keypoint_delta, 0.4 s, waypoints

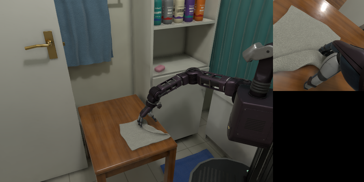R 58 768 956, 27 96 -4, -95 26 -16, 81, tips 13 -10 103, 17 89 104, 3 90 105, -10 90 102, -23 87 86. Camera 1299, -1 49 87, 100 2 0

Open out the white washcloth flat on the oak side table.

R531500524501500499501500499t500500500i500500500m500500500r500500500l500501500
